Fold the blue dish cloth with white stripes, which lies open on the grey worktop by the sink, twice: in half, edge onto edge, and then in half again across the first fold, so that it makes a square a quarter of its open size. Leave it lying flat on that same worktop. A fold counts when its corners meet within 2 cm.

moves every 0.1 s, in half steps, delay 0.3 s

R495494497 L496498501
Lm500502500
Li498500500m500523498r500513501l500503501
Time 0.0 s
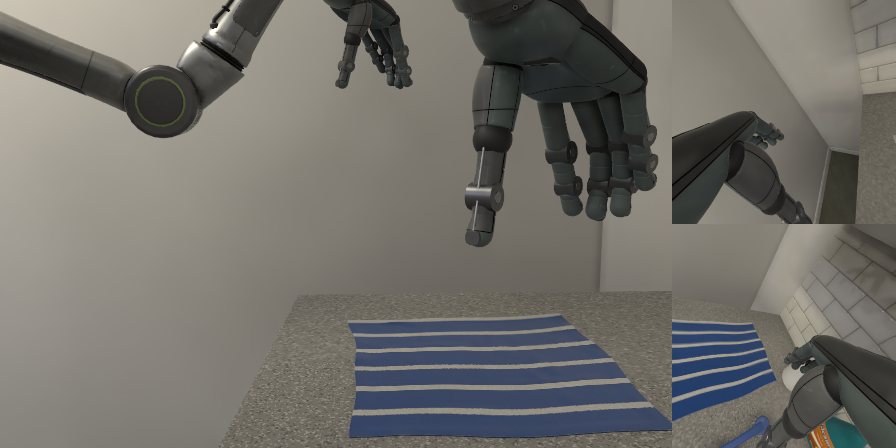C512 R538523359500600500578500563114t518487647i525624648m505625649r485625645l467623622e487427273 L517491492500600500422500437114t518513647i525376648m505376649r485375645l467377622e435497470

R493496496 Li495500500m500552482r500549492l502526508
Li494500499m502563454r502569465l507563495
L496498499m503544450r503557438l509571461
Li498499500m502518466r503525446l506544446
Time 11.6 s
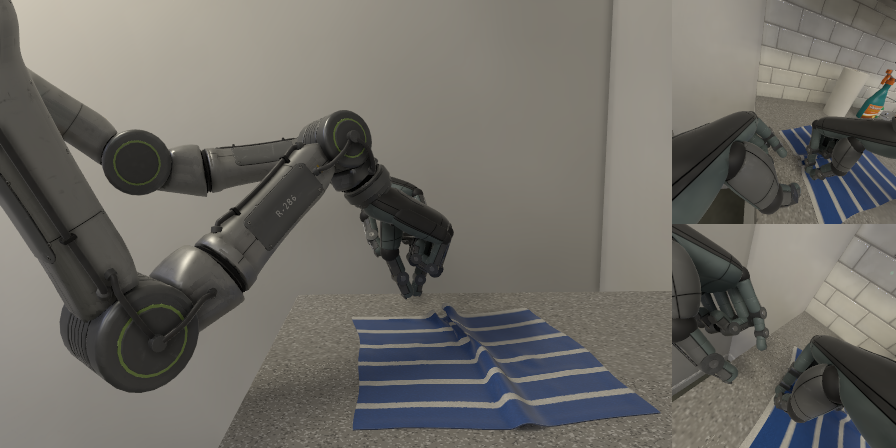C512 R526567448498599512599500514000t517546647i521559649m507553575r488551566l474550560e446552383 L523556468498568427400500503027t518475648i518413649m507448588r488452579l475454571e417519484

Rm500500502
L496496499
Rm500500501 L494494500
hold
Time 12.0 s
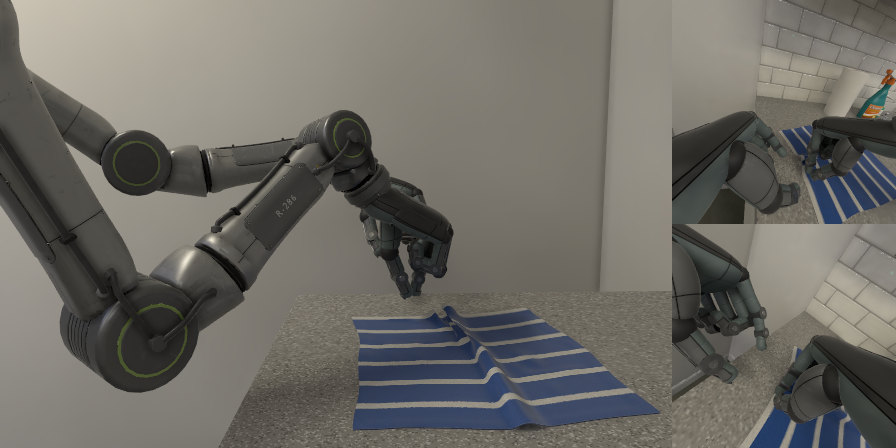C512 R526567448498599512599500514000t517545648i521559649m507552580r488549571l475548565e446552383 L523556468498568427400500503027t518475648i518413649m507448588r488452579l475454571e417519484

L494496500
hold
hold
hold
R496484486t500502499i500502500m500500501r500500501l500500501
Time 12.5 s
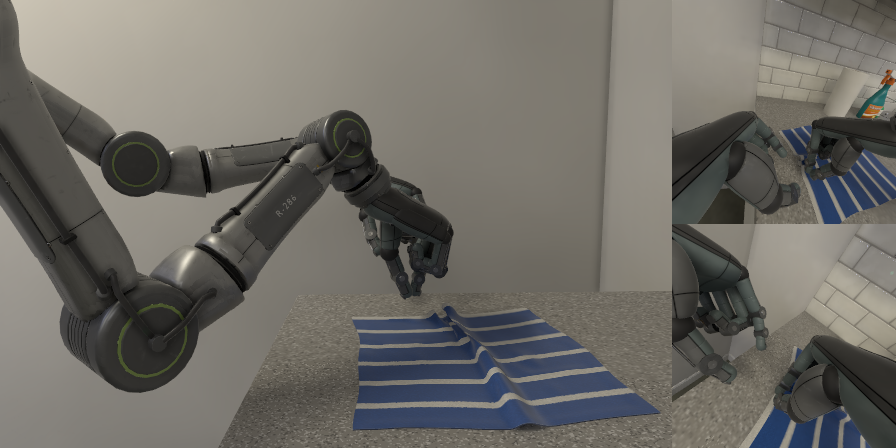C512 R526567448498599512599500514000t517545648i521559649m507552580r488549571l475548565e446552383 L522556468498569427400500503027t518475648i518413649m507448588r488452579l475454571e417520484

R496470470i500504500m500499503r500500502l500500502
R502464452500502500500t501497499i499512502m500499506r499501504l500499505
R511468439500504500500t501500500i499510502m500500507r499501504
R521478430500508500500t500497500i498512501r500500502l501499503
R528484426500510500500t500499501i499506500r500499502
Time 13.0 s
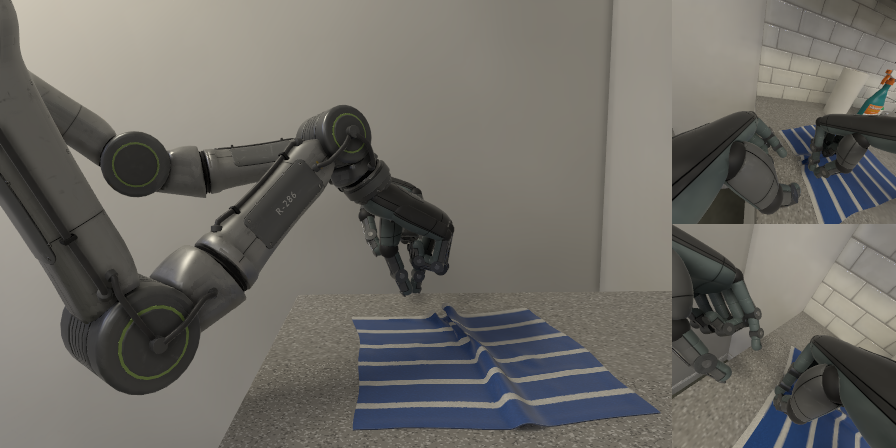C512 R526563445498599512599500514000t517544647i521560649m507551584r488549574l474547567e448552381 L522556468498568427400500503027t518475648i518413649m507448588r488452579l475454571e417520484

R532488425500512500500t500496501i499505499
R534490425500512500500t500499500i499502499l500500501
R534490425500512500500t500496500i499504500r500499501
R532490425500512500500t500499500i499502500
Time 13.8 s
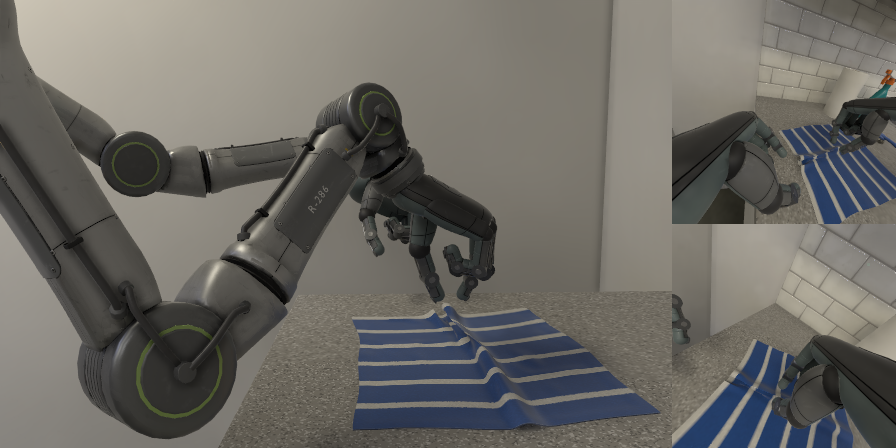C512 R536559422500599513600500502006t517539648i519573650m507552589r488548578l474546571e461551358 L522556468498569427400500503027t518475648i518413649m507448588r488452579l475454571e417520484

Rt500491500i500509500
hold
Ri500502500
hold
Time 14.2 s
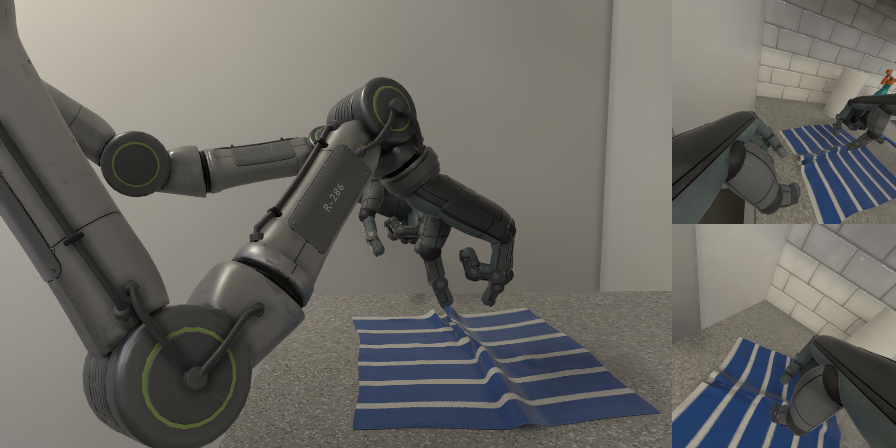C512 R538559417500599512600500500024t517527648i518585650m507552589r488548579l474546571e464550353 L522556468498569427400500503027t518475648i518413649m507448588r488452579l475454571e417520484

R497504513t500501500i499499500
R497512536500498500500
R497522561t500503500i500498500
R499528577499496498500t501505500i501495499m500500499r500500499l500500499
R499536581t500500501i500498500r501500500l501500500
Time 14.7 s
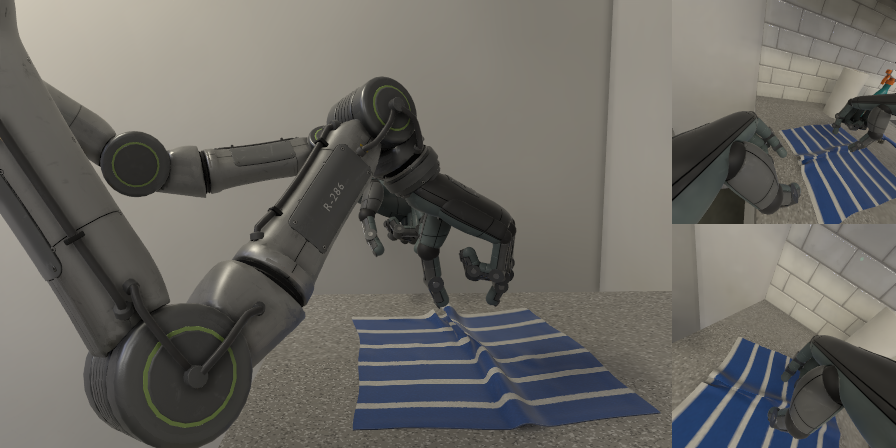C512 R538559418500599512600500500027t518525648i518587650m507552589r488548579l474546571e464550355 L522556468498569427400500503027t518475648i518413649m507448588r488452579l475454571e417520484

R498542573501496498500t500499500i500499500r500500501
R496546555t500506499i500493499m500500499r500500499l501500499
R496546532t500501500i500499500m500500501r499500500l500501500
R497542513l500501500
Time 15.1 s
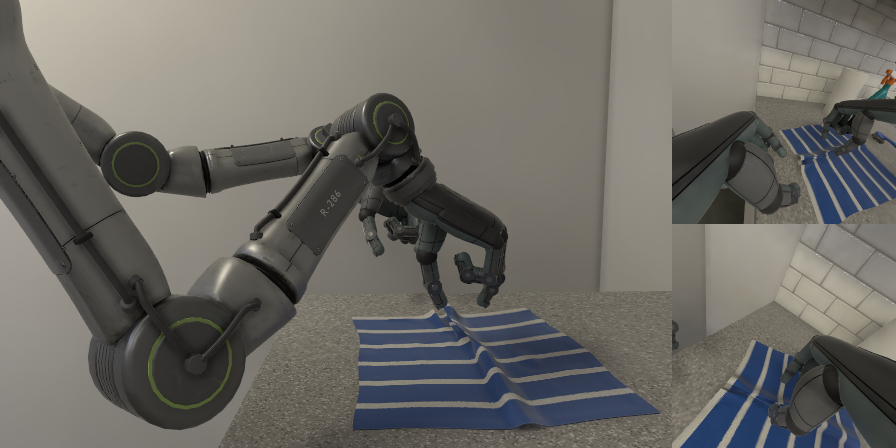C512 R538565429499599512600501501023t518528648i518584649m507552588r488548578l475546571e460551367 L522556468498569427400500503027t518475648i518413649m507448588r488452579l475454571e417520484

R497536505r500500501l500500501
R498524501t500499500
hold
hold
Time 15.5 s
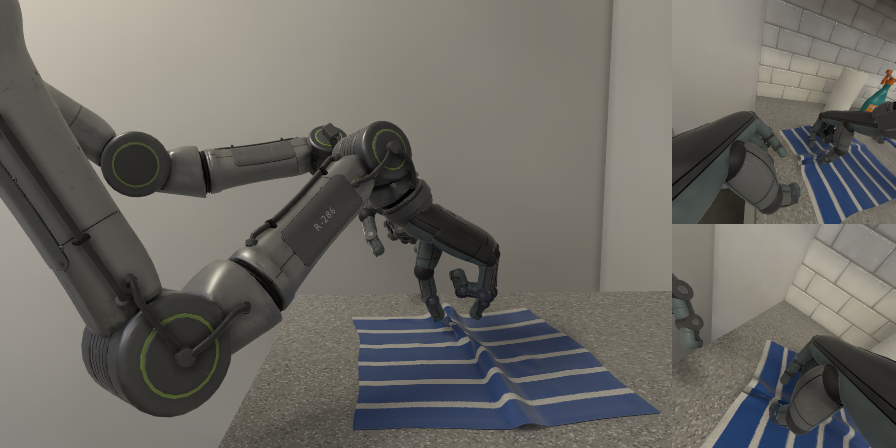C512 R538572435500599512600500502021t518529648i518583649m507552588r488548578l475547571e456552369 L522556468498569427400500503027t518475648i518413649m507448588r488452579l475454571e417520484

hold
Ri499500500
Ri499499500
Rt500499500i499501500
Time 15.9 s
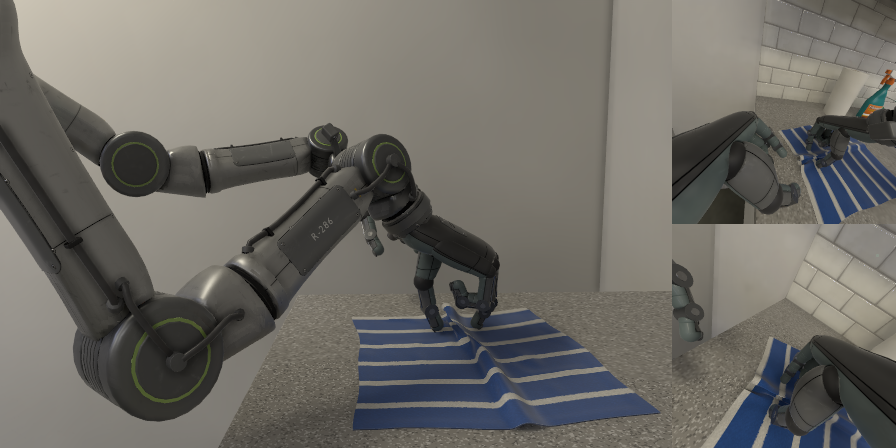C512 R538574435500599513600499503021t518528648i518583649m507552589r488548579l475547571e455552369 L522556468498569427400500503027t518475648i518413649m507448588r488452579l475454571e417520484

Rt501495500i500505500
R496502499t501492500i500509499
Rt501491500i500509499
Rt500492500i500507500
Ri500501500
Rt499492500i500501500
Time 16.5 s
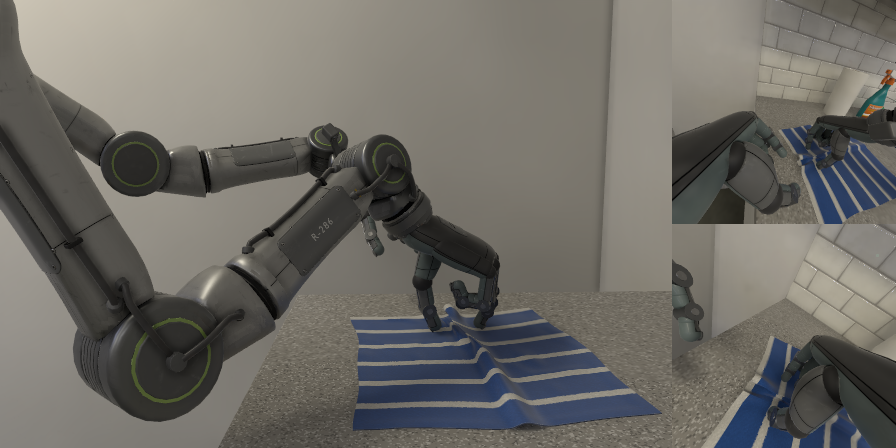C512 R538574435500599513600500503030t519523648i518590649m507552589r488548579l475547571e455552369 L522556468498569427400500503027t518475648i518413649m507448588r488452579l475454571e417520484

Rt499490500i500504500
Rt499490500i500506501
Rt500492500i500506501
Rt500495500
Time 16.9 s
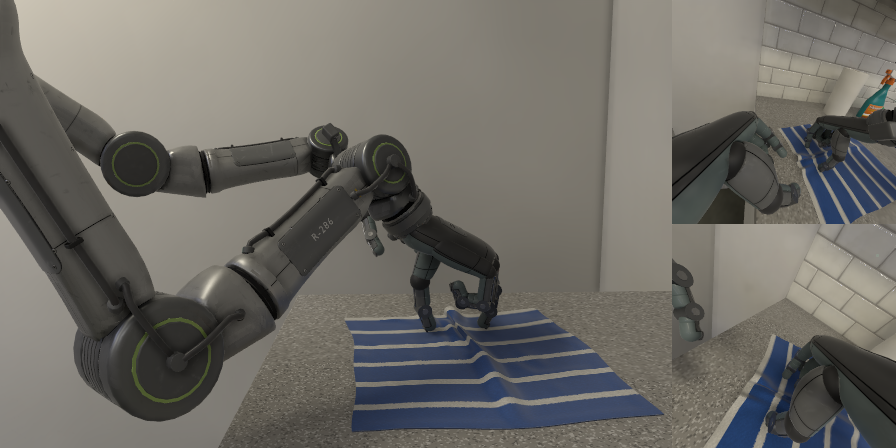C512 R538574435500599513600500502040t518516648i518593649m507552589r488548579l475547571e455552369 L522556468498569427400500503027t518475648i518413649m507448588r488452579l475454571e417520484

Rt500499500i500507500
Rt500497500i500511499
Ri500511499
Ri500508499
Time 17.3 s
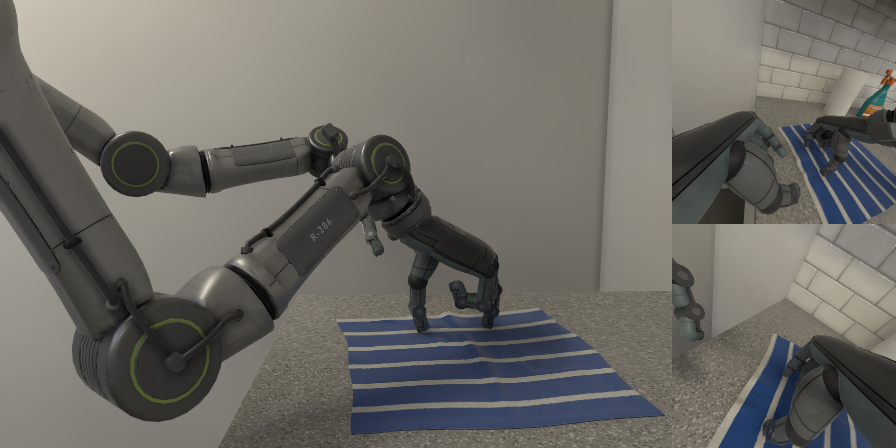C512 R538574435500599513600499502049t518509648i518598649m507552589r488548579l475547571e455552369 L522556468498568427400500503027t518475648i518413649m507448588r488452579l475454571e417520484

Ri500499500
Rt500497501i500496501
Ri500495501
hold
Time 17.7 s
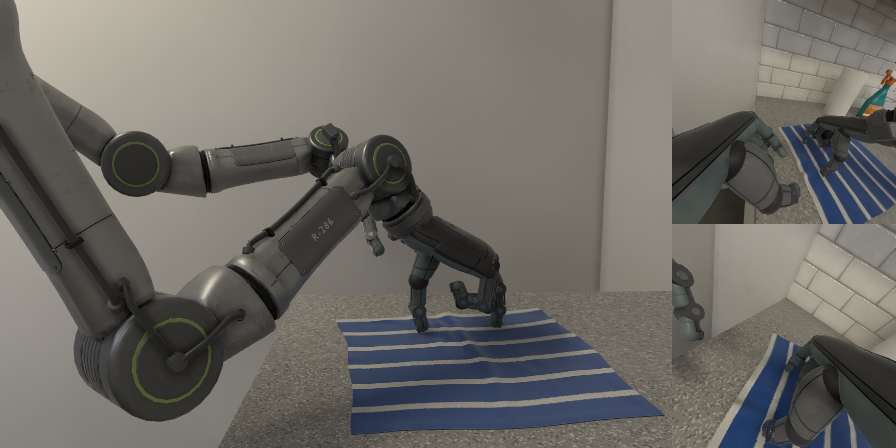C512 R538574435500599513600500502055t518508648i518609648m507552589r488548579l475547571e455552369 L523556468498569427400500503027t518475648i518413649m507448588r488452579l475454571e417520484

Rt500499500
Rt500508500i500492500m500500498r500500498l500500498
Rt501517499i501484500m500500496r500500496l501500497
Rt501523498i502479499
Ri501485498m500500496r500500496l501501497
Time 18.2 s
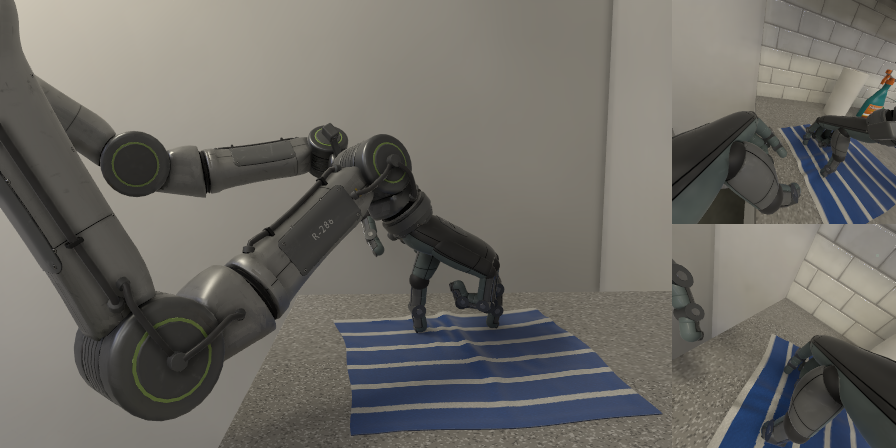C512 R538574435500599513600500502054t518506649i518604649m507552589r488548579l475547571e456552369 L522556468498569427400500503027t518475648i518413649m507448588r488452579l475454571e417520484

Rt500511498i500490498m500500496r500500497l501501497
Rt499504500m500500496r500500497l501501497
Rt499501501i499499501m500500496r500501497l500500497
Rm500500496r500501497l500500497
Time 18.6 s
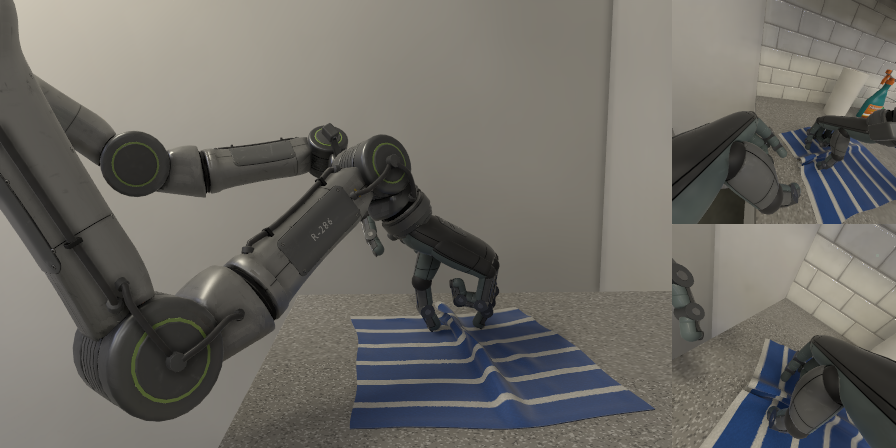C512 R538574435500599513600500502022t519528647i519583648m507552583r488548574l475547567e455552369 L522556468498569427400500503027t518475648i518413649m507448588r488452579l475454571e417520484

Ri499501501m500501498r500501498l500501499
R498498499m500500502r500501501l500500501
Rm500500504r500501503l500500502
R498498499m500499504r500500503l500499503
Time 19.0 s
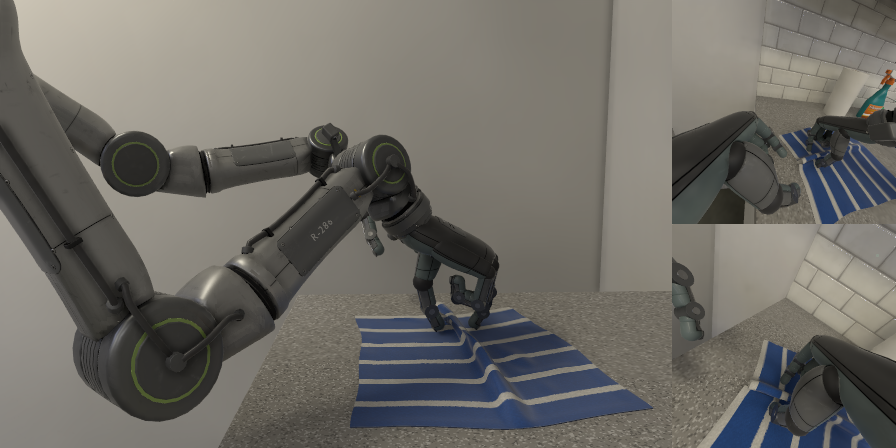C512 R538574435500599513600500502018t519531647i518581648m507552578r488548570l475548563e455552369 L522556468498569427400500503027t518475648i518413649m507448588r488452579l475454571e417520484

Rm500500504r500499503
Rl501499502
Rm500500503r499500502l501500502
Rt499499500r499500502
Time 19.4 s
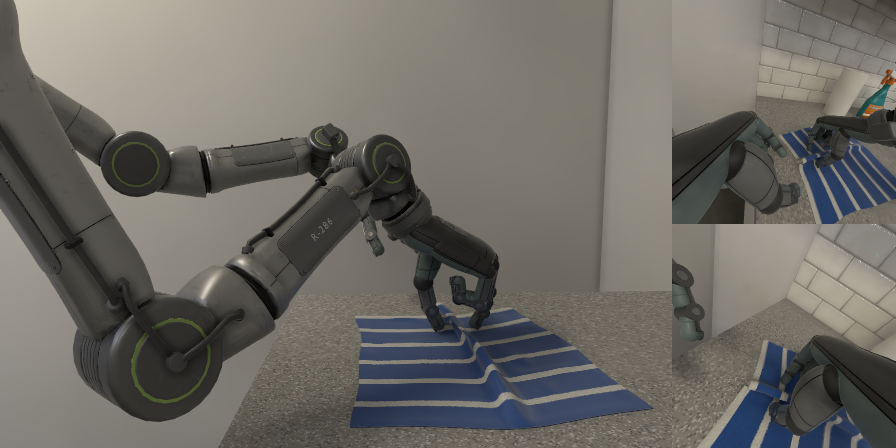C512 R538574435500599513600500502018t519530647i518581649m508552582r489549573l474547566e455552369 L522556468498569427400500503027t518475648i518413649m507448588r488452579l475454571e417520484

Rm500500502
Rr500500501l500500501
hold
Rr500500501
R498492499i500501500m500500501
R497480497498500501500t500497500i500503500m500500502r500500501l500500501
R496464493t500496501i500503501r500500501
R496446485t500495501i500504501r500500502l501500501
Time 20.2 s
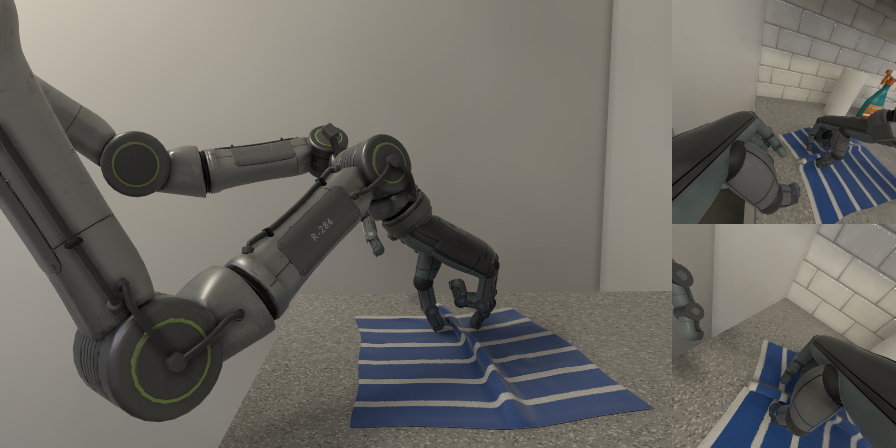C512 R538574435500599513600500502019t518530647i518582649m508551586r488548577l474547569e455552369 L522556468498569427400500503027t518475648i518413649m507448588r488452579l475454571e417520484

R496440470t500497500m500500501
R498444453i500501500
R500456438
R500466428
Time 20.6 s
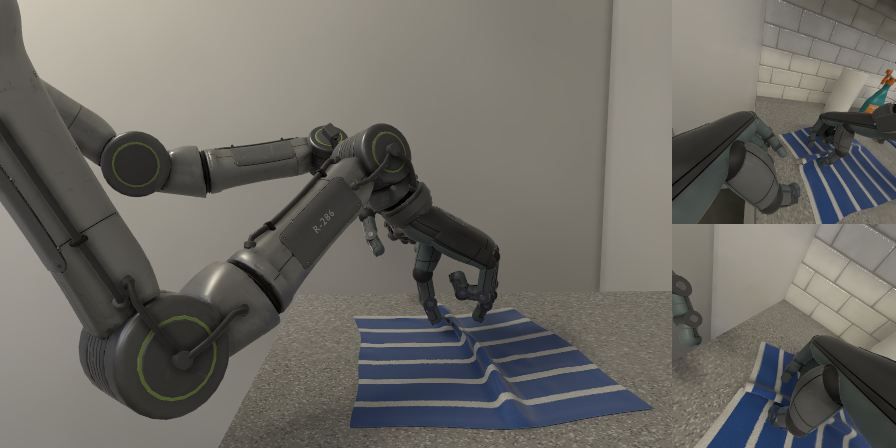C512 R538569433500599512600500502026t518525648i518586650m508551588r488548578l475547570e458551368 L522556468498568427400500503027t518475648i518413649m507448588r488452579l475454571e417520484

R501472425t500501500
R500476430
R502478444
R499486465
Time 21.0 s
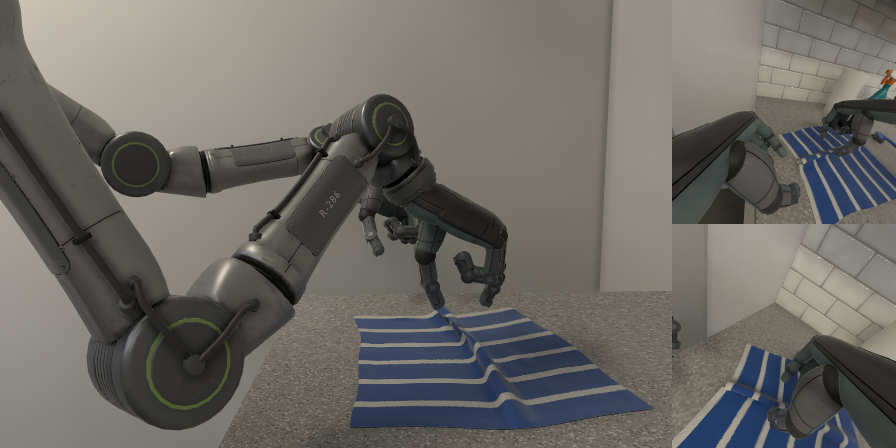C512 R538562423500599512600500502027t518525648i518587650m508551588r488548579l475547570e463550357 L522556468498568427400500503027t518475648i518413649m507448588r488452579l475454571e417520484

hold
hold
hold
hold
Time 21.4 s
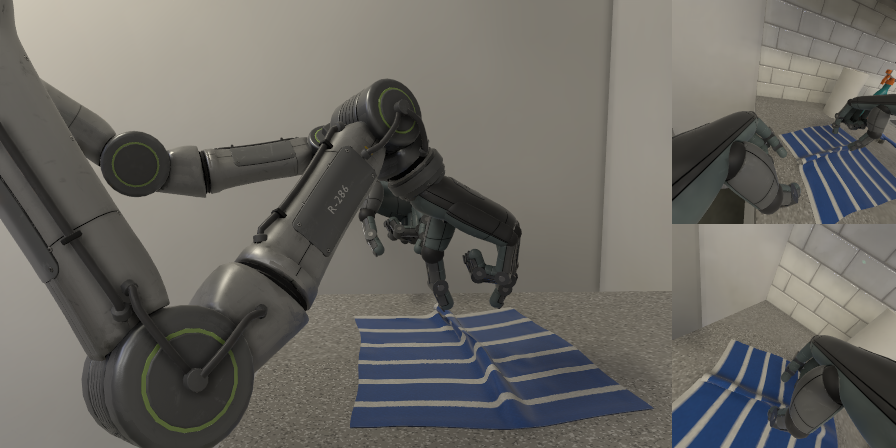C512 R539559415500599512600500502026t518525648i518587650m508551588r488548579l475547570e466549349 L522556468498569427400500503027t518475648i518413649m507448588r488452579l475454571e417520484

R486502510500492500500i500498499
R474506519500484500500t500504500i500494499
R462510529500476500500i500495500
R455512535500474500500t500505500i500495500
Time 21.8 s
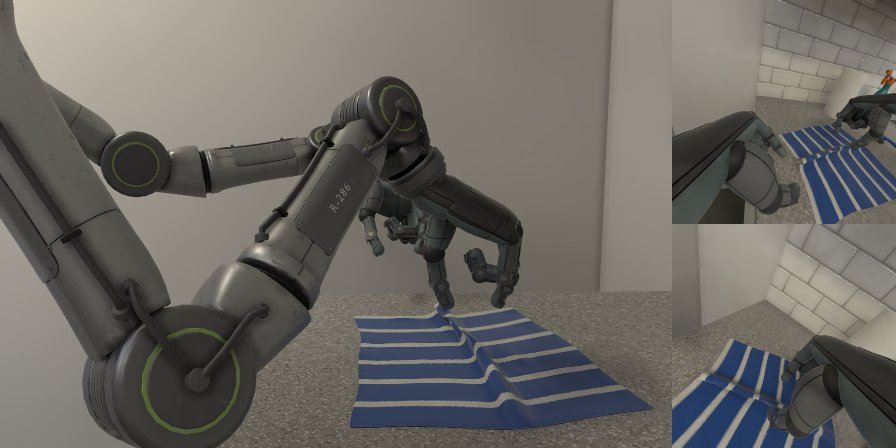C512 R539559415500599512600500502026t518525648i518586650m508551588r488548579l475547570e466549349 L522556468498568427400500503027t518475648i518413649m507448588r488452579l475454571e417520484

R453514535500472500500i500496500
R452514537502472499500t500504500i500494500
R453514535502470499500t500507500i500492500
R454512537502470499500t500510500i500495500
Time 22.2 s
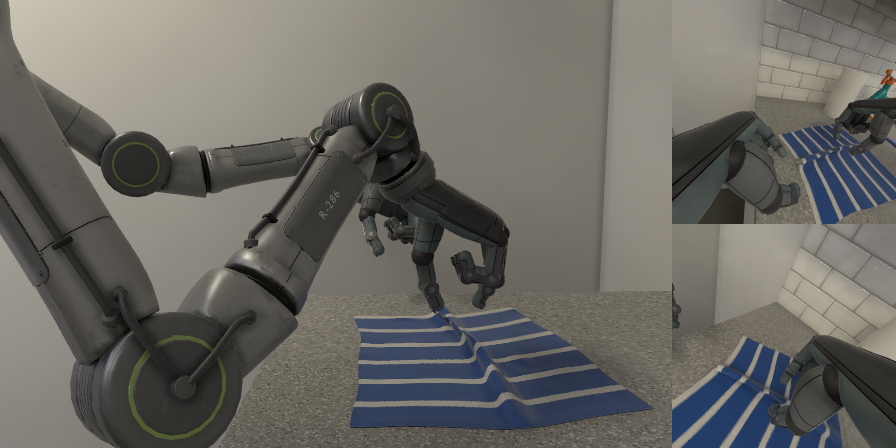C512 R533561419498599511599500515018t518530648i518580649m508551588r488548579l475547570e460552352 L522556468498569427400500503027t518475648i518413649m507448588r488452579l475454571e417520484

R453514535500470500500t500510500i500495500
R453516535500472500500t500503500i500495500
R459522532500476500500t500503500
R465530526500480500500t500503500i501495500
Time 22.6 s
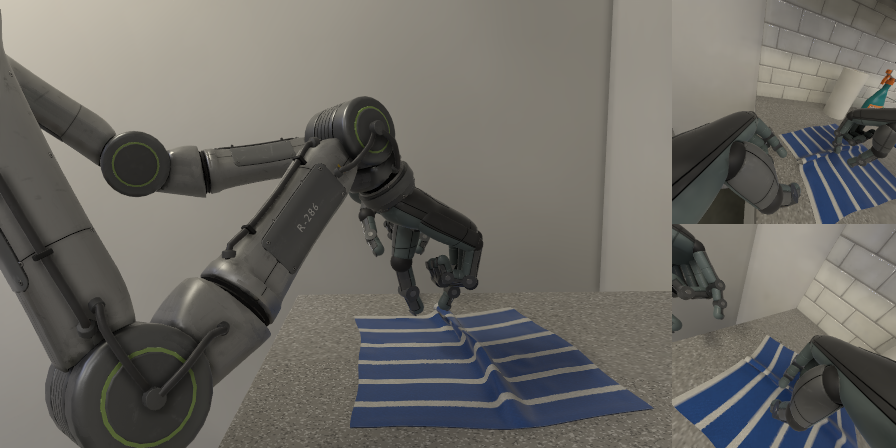C512 R526564425496599511595500531006t518539648i519573649m508551588r488548579l475547570e454554355 L522556468498569427400500503027t518475648i518413649m507448588r488452579l475454571e417520484

R477538516t500504500i501495500
R488542509t500504500i501495500
R495536503t499504500i500495500
R496530501502498499500t499504500i500496500
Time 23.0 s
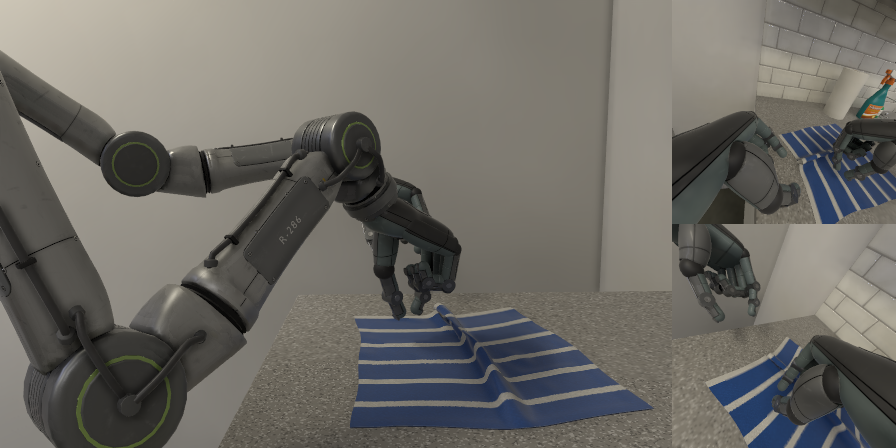C512 R520568430495599510590500543000t518544648i519567649m508551588r488548579l475547570e448556357 L522556468498568427400500503027t518475648i518413649m507448588r488452579l475454571e417520484

Rt500504500
R496508499t501506498i501492498m500500499r500500499
R498502499500500500500t502515495i503483494m500500497r500500496l500500497
Rt503523490i505475489m500500496
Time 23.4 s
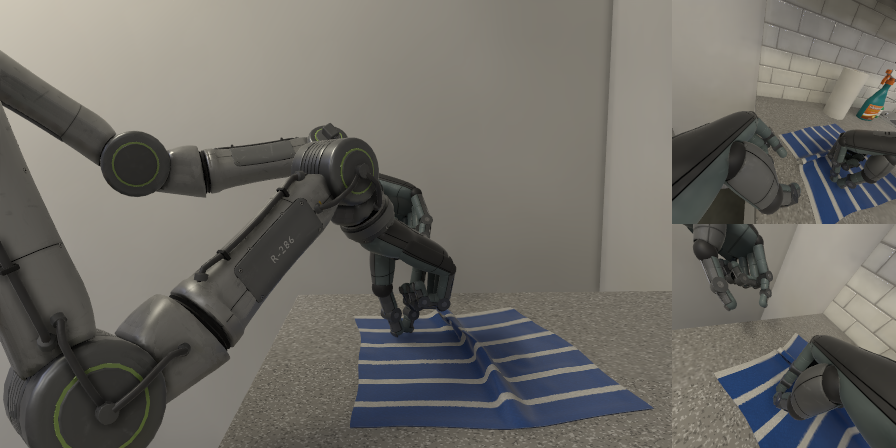C512 R520574430494599511589500545000t518547648i519563650m508551588r488548579l475547570e445556356 L522556468498569427400500503027t518475648i518413649m507448588r488452579l475454571e417520484

Rt503524490i505475489m500500496r500500496l501500497
Ri505475489m500500496r500500497l501501497
R492500500t503524490m500500496r500500497
R481500499m500500496r500501497l500501497
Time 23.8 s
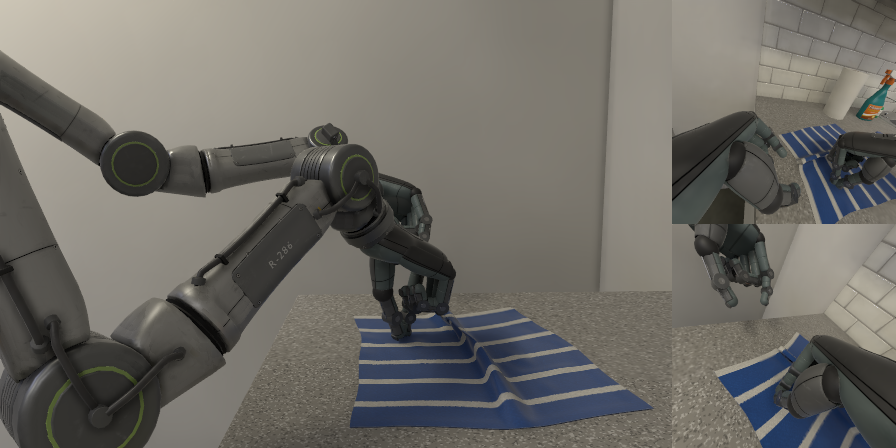C512 R520574430495599511589500545000t518549648i520560649m508551585r488548575l475547568e445556356 L522556468498569427400500503027t518475648i518413649m507448588r488452579l475454571e417520484

R470500497t503525490m500500496r500501497l500500497
R464500497m500500496r500501497l500501497
R462500496r500501497l500501497
R462500496i505475488m500501498r500501497
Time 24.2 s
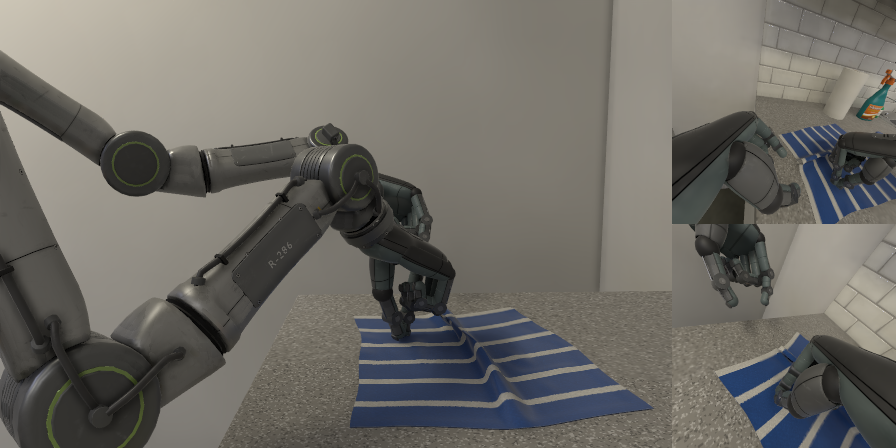C512 R518574430495599511589500545000t517549648i520560649m508552580r488549571l475548564e443557357 L522556468498569427400500503027t518475648i518413649m507448588r488452579l475454571e417520484

R460502498m500501498l500501499
R462502498m500502498r499502498
R467500498
R477500498i505474488
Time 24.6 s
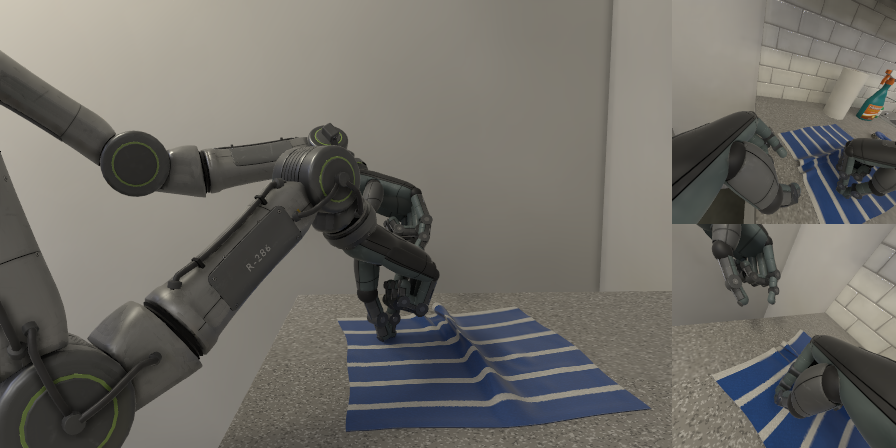C512 R513574430495599511589500545000t517549648i520560649m508552576r488550568l474549561e437558358 L522556468498568427400500503027t518475648i518413649m507448588r488452579l475454571e417520484

hold
hold
hold
R499486498
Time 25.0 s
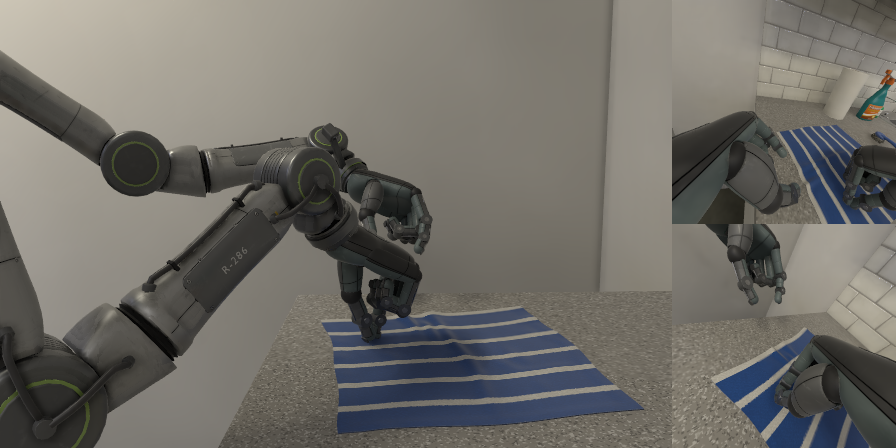C512 R509574430495599511589500545000t517550648i520561649m508554574r488551566l474550561e432559359 L522556468498568427400500503027t518475648i518413649m507448588r488452579l475454571e417520484

R504472499t503518493i504481492m500499503r500499502l501499502
R516458500500502500500t502504498i501495498m500498509r500499505l501498506
R529454501500506500500t501499500i500501500m500500509r501496508l501498506
R536462503500512500500t501495500i500506500m500499509r500498509
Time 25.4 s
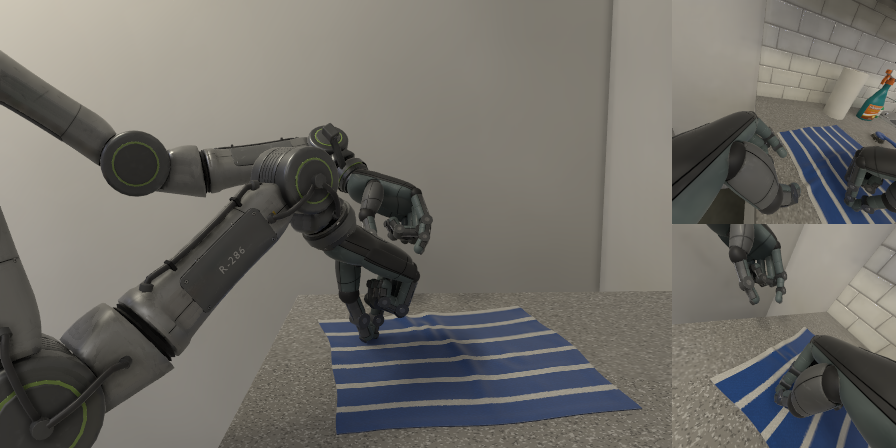C512 R509573429494599511589500545000t517550648i520561649m508553575r488551567l474550561e433558359 L522556468498569427400500503027t518475648i518413649m507448588r488452579l475454571e417520484

R537474507500516500500t501498500i500502500m500500506
R536484509500520500500t500496500i499504500r500500503l500500502
R534488512500522500500t500498500r500500501
R532490512499524498500t500495501i499505500r500500501l500500502
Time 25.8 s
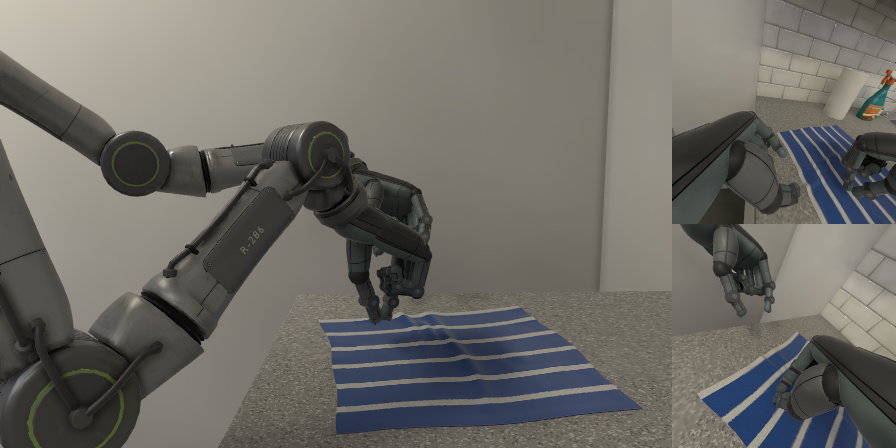C512 R514567430495599511591500541000t518546648i520565649m508552587r488548577l475548567e441557360 L522556468498569427400500503027t518475648i518413649m507448588r488452579l475454571e417520484

R532492512499524498500t500499500i500502500
R532492512499524498500t500496500i500504500l500499501
R532492512499524498500t500499500i500501500l500499501
R532492512500524500500t500496500i499504500
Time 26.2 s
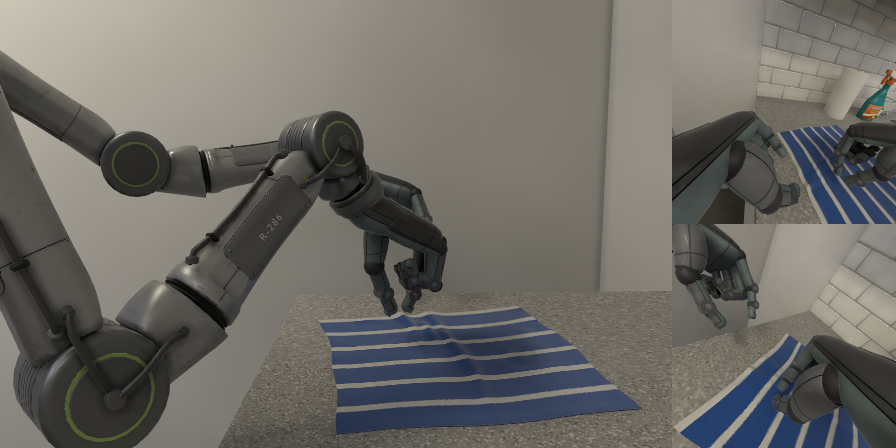C512 R520566431496599512596500529001t518542648i519569650m508552588r488548579l474548569e445556364 L522556468498569427400500503027t518475648i518413649m507448588r488452579l475454571e417520484

R532490512500524500500t500499500i499501500l501500501
R530490511500522500500t500496500i499504500l501500501
R527492509499520498500t500493500i499507500
R519494508t500490500i499510500
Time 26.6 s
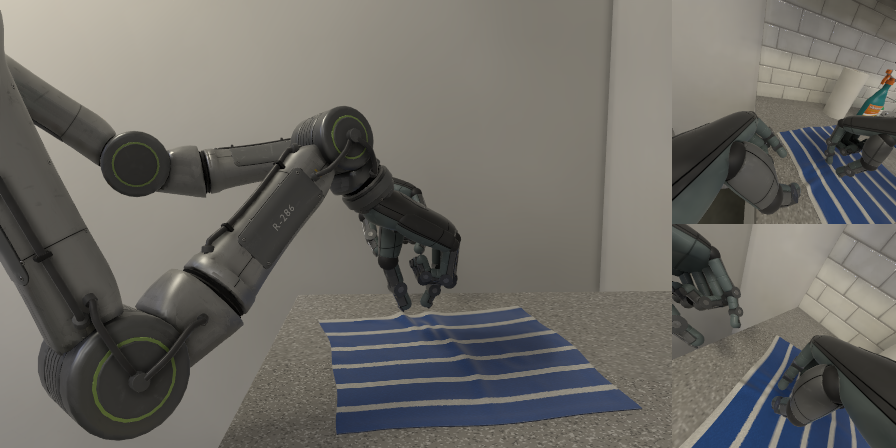C512 R526565434498599513599500516005t518539648i518572649m508552588r488548579l474547570e449554369 L522556468498569427400500503027t518475648i518413649m507448588r488452579l475454571e417520484

Rt500489500i500511500
Rt500489500i500511500
Rt500489500i500511500
Ri500508500
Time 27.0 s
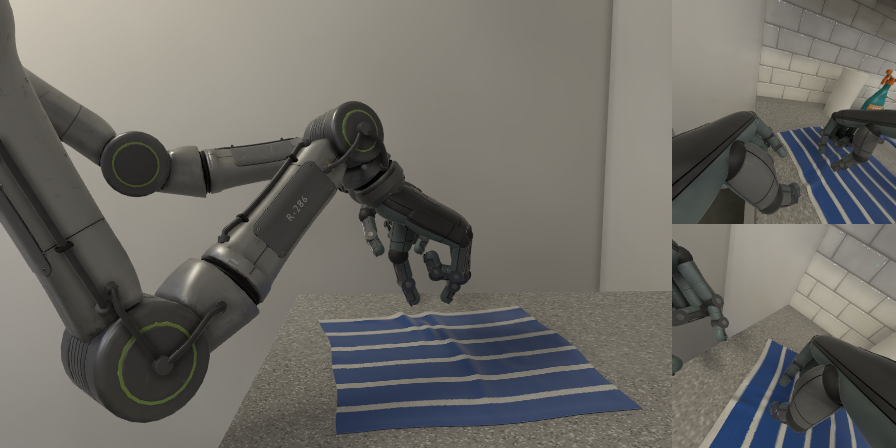C512 R530564435499599513600500507020t518530648i518582649m508552588r488548579l475547571e452553371 L522556468498569427400500503027t518475648i518413649m507448588r488452579l475454571e417520484

hold
hold
hold
R500520500498500501500
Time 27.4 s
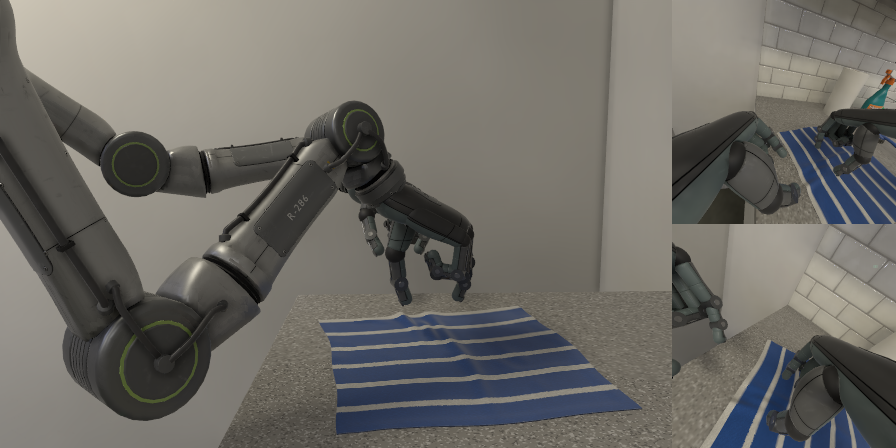C512 R530564435499599513600500507036t517519648i518593649m508552588r488548579l475547571e452553372 L522556468498568427400500503027t518475648i518413649m507448588r488452579l475454571e417520484

R504540499
R504550499
R502546499
R498536501
R496530499
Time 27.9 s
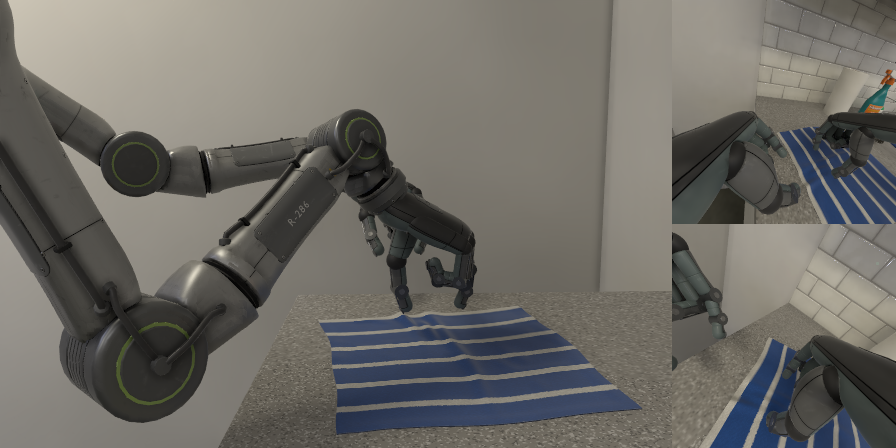C512 R531569435499599512600500507036t517519648i518593649m508552588r488548579l475547571e451553371 L522556468498569427400500503027t518475648i518413649m507448588r488452579l475454571e417520484

R496518501
hold
hold
hold
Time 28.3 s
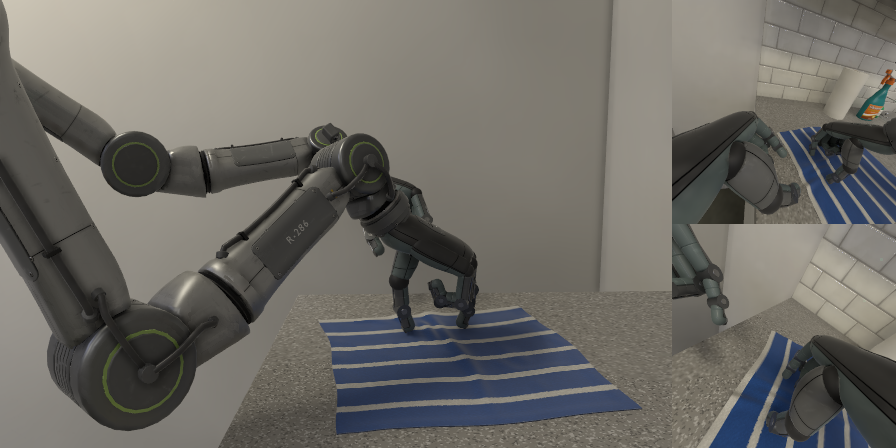C512 R531574435499599512600500507036t517519648i518593649m508552588r488548579l475547571e449554370 L522556468498569427400500503027t518475648i518413649m507448588r488452579l475454571e417520484

R498504501t501499500
R498502501t501503500i500498500
Rt501506500i500495500
Rt500505500i500495500
R496502499t500504500i500495500
Rt500504500i500495500
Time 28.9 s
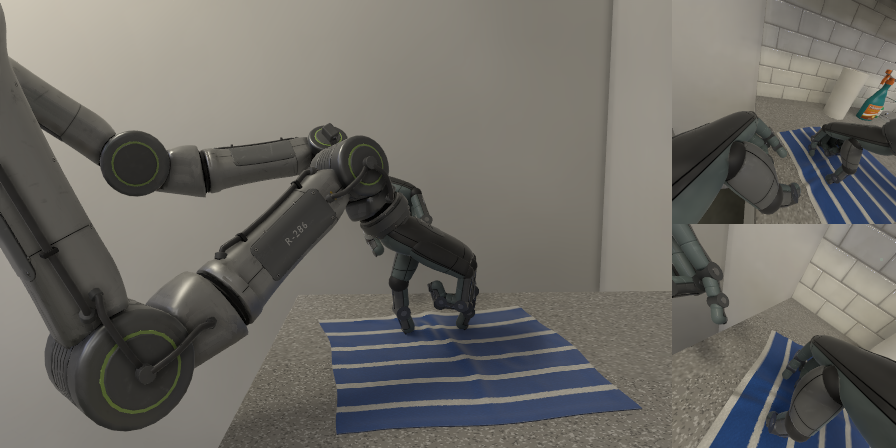C512 R531574435499599512600500507036t518519648i518593649m508552588r488548579l475547571e449554370 L522556468498569427400500503027t518475648i518413649m507448588r488452579l475454571e417520484

Ri500494500
Rt500504500i500494500
Rt500504500i500494500
Rt500504500i500494500
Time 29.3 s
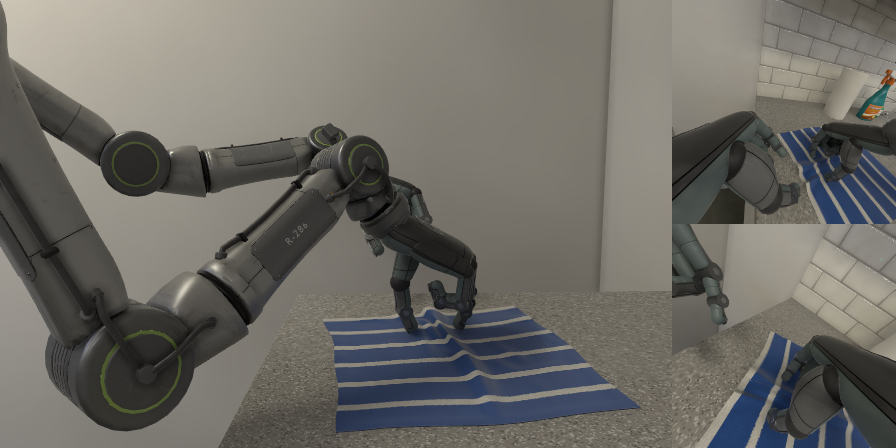C512 R531574435499599512600500507028t518524648i518587649m508552588r488548579l475547571e449554370 L522556468498569427400500503027t518475648i518413649m507448588r488452579l475454571e417520484

Rt500504500i500494500
Rt499505500i500494500
Ri500494500
Rt500505500i501493500
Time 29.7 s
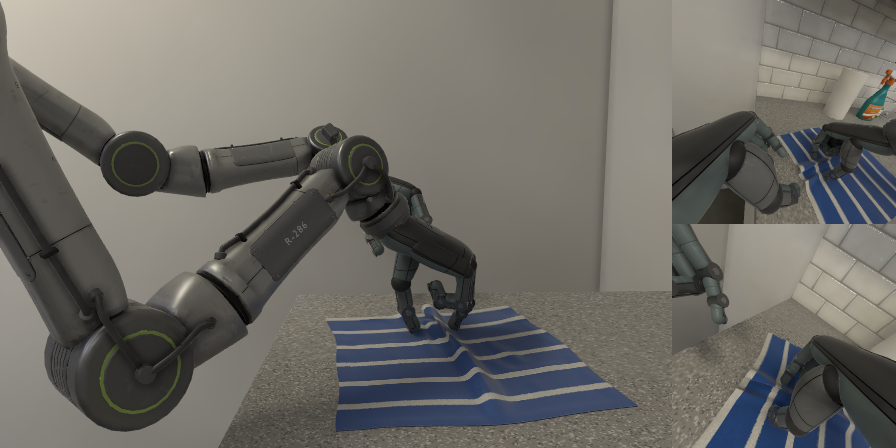C512 R531574435499599512600500507021t518528648i518580650m508552588r488548579l475547571e448554370 L522556468498569427400500503027t518475648i518413649m507448588r488452579l475454571e417520484

Rt500505500i501493500
Rt500505500i501493500
Rt500505500i501493500
Rt500505500i501493500
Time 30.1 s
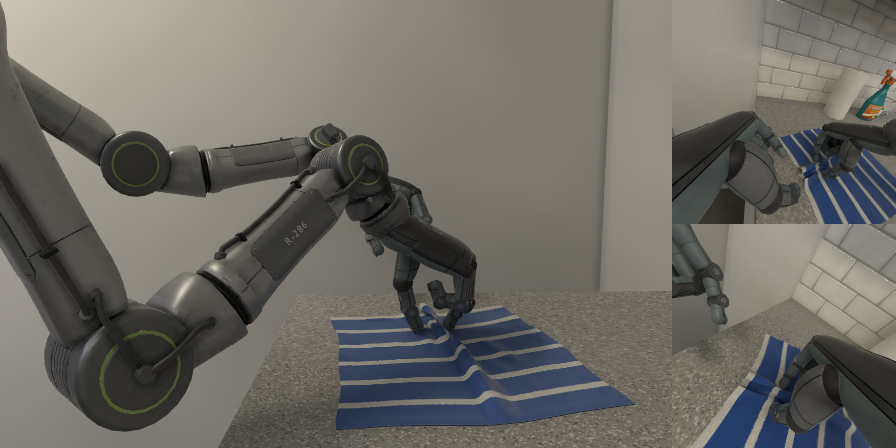C512 R531574435499599512600500507012t518533648i519573650m508552588r488548579l475547571e448554370 L522556468498569427400500503027t518475648i518413649m507448588r488452579l475454571e417520484

Rt500505500i501493500
Rt500506500i501493499
Rt499506500i500493498
Rt499506500i500496499
